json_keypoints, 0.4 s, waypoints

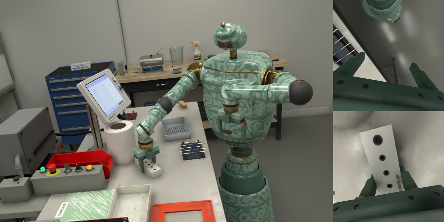R 612 -148 13, -3 -11 -99, -96 27 0, 50. L 322 135 131, 0 0 -100, 0 100 0, 110. Base. Camera 1387 789 769, -66 -66 -37, -67 73 -11
{"right": {"points": [615.8, -135.0, 132.3, 645.8, -157.1, 13.0, 578.5, -138.3, 13.1]}, "left": {"points": [321.9, 134.9, 250.9, 321.5, 199.6, 130.8, 321.7, 69.6, 131.0]}, "base": [0.0, 0.0, 0.000]}

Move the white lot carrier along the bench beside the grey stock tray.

{"right": {"points": [607.4, -122.6, 183.9, 631.3, -144.0, 64.5, 574.1, -126.2, 64.8]}, "left": {"points": [321.7, 134.7, 250.9, 321.4, 199.5, 130.8, 321.7, 69.5, 131.0]}, "base": [0.1, 0.0, 0.000]}
